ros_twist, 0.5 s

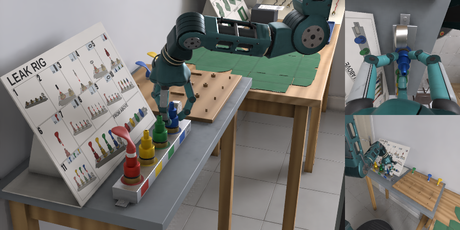R 404 35 56, -1 0 -100, -76 65 1, 25, tips 0 -19 151, 19 11 151, -19 11 151. Base. Camera 262 1167 605, 11 -90 -43, -99 -12 0

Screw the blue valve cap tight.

twist: {linear: {x: 0.000, y: 0.000, z: 0.000}, angular: {x: 0.00, y: 0.00, z: 0.00}}
gripper: {position: 0.029}
thumb: {thumb_x: 0.000, thumb_y: -0.060, thumb_z: 0.035}
index: {index_x: 0.077, index_y: 0.044, index_z: 0.057}
middle: {middle_x: -0.076, middle_y: 0.041, middle_z: 0.055}
cmd_vel: {linear: {x: 0.000, y: 0.000}, angular: {z: 0.000}}
